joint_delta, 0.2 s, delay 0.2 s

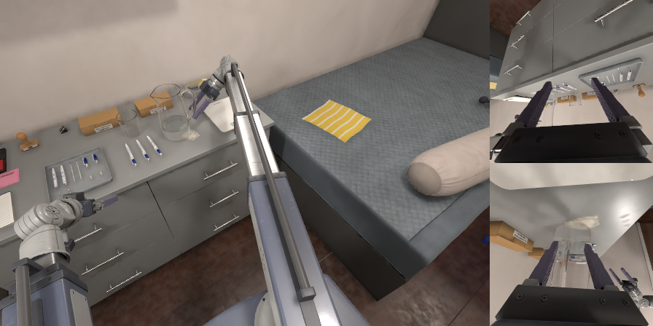R joints 23 219 227 44 -99 -99, 860 -333 87, 12 70 -71, -98 18 0, 52. L joints 0 2 13 24 -51 -36, 616 95 87, 63 -32 -71, 45 89 0, 80. Torso joints 566. Camera 27 -44 715, 56 -37 -74, -55 -84 0

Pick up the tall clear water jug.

R503495495498496489491
